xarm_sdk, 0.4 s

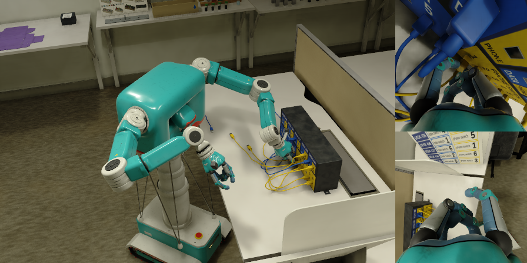R 531 -336 1023, 64 0 -77, -77 0 -64, 0, tips 0 18 96, 19 0 123, 0 -16 68, -18 0 123. L 582 208 756, 41 41 -82, 61 54 58, 0, tips 0 -18 96, 12 0 121, 0 16 67, -11 0 121. Base. Camera 1042 -1275 2014, -45 68 -58, 85 52 -7
right.set_servo_cartesian([531.2, -336.1, 1023.4, -140.0, -0.2, -90.1])
right.set_gripper_position(0)
right.move_thumb(0.0, 17.6, 95.6)
right.move_index(18.5, 0.0, 123.3)
right.move_middle(0.0, -15.8, 68.0)
right.move_ring(-18.2, 0.0, 123.4)
left.set_servo_cartesian([581.6, 208.3, 755.9, 144.8, -1.5, 132.7])
left.set_gripper_position(0)
left.move_thumb(0.0, -17.7, 95.6)
left.move_index(12.1, 0.0, 121.1)
left.move_middle(0.0, 16.1, 67.4)
left.move_ring(-11.1, 0.0, 120.8)
base.move(0.0, 0.0, 0.0)

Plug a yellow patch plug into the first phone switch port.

right.set_servo_cartesian([531.6, -335.9, 1023.2, -140.0, -0.2, -90.1])
right.move_thumb(0.0, 23.8, 85.5)
right.move_index(18.3, 0.0, 123.3)
right.move_middle(0.0, -16.0, 75.6)
right.move_ring(-18.1, 0.0, 123.5)
left.set_servo_cartesian([587.1, 213.8, 756.2, 144.7, -1.5, 132.7])
left.move_thumb(0.0, -23.3, 85.1)
left.move_index(-1.2, 0.0, 113.8)
left.move_middle(0.0, 16.2, 75.3)
left.move_ring(1.7, 0.0, 113.7)
